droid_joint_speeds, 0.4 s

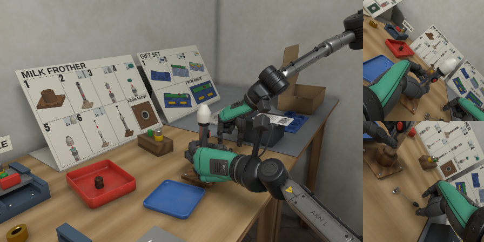R joints 91 46 -108 107 37 -55 61, 538 -132 38, 8 -17 -98, 94 33 2, 25, tips 14 21 128, 14 77 129, 7 44 74, -10 40 66, -21 39 60. L joints 2 18 -30 111 -42 -26 138, 527 36 88, 63 -76 -18, -77 -64 0, 17, tips 15 -31 124, 24 -63 125, 6 -63 125, -10 -43 56, -22 -41 51. Torso joints 243. Base. Camera 196 570 383, 56 -75 -34, -81 -59 -2

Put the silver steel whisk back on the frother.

[0.00, 0.00, 0.00, 0.00, 0.00, 0.00, 0.00, 0.27, 0.002, -0.038, -0.008, 0.002, 0.022, -0.007, 0.000, 0.000, 0.000, 0.000, 0.000, 0.000, 0.000, 0.000, 0.000, 0.00, 0.00, 0.00, 0.00, 0.00, 0.00, 0.00, 0.98, 0.000, 0.000, 0.000, 0.000, 0.000, 0.000, 0.000, 0.000, 0.000, 0.000, 0.000, 0.000, 0.000, 0.000, 0.000, 0.000, 0.000, 0.000, 0.000]
